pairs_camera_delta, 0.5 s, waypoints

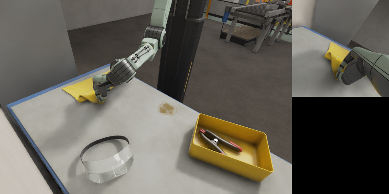R -220 5 768, -24 74 63, -58 -63 52, 0, tips 19 46 147, 22 67 149, 9 52 83, -13 50 75. Camera 525, 5 -77 -64

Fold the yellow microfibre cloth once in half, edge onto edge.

position x=+1 y=+2 z=-1 rotation rx=-0.8 ry=+0.5 rz=-0.5 grip=+25 thumb thumb_x=+1 thumb_y=-26 thumb_z=+2 index index_x=-2 index_y=+16 index_z=+1 middle middle_x=-1 middle_y=+1 middle_z=+7 ring ring_x=+0 ring_y=-2 ring_z=+5
